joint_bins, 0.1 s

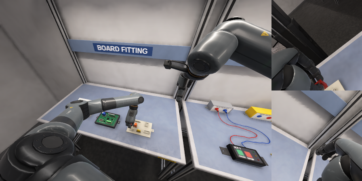R joints 89 53 -54 106 -110 96 -111, 506 -9 480, 0 0 -100, 100 0 0, 96, tips 17 -13 122, 29 106 123, 6 107 125, -18 107 121. L joints 39 50 -54 90 92 -102 -126, 453 243 95, 1 -1 -100, 98 19 1, 2, tips 17 -37 122, 24 -56 124, 6 -56 124, -13 -41 58. Torso joints 839. Base. Camera 128 36 745, 70 33 -63, 43 -90 0

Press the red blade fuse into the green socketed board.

128 128 128 128 128 128 128 255 128 128 128 128 128 128 128 128 128 128 128 128 125 136 130 127 130 125 120 0 128 128 128 128 128 128 128 128 128 128 128 128 128 128 128 128
